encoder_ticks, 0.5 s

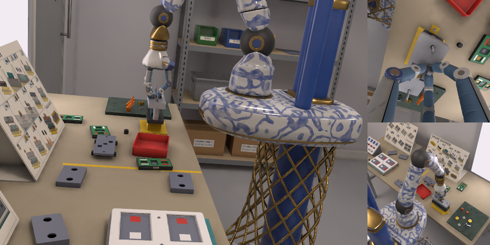R joints 23 17 15 135 -14 28 12, 374 -58 117, 0 -4 -100, 99 -14 1, 14, tips 0 -14 146, 14 8 147, -12 7 147. Torso joints 577. Base. Camera 570 1261 426, -22 -93 -29, -97 20 12
2311,2246,2223,3586,1890,2369,2181,14,0,-14,146,14,8,147,-12,7,147,577,0,0,2048

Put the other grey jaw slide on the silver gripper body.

2319,2228,2231,3583,1904,2389,2169,19,0,-17,147,16,9,147,-15,9,147,577,0,0,2048
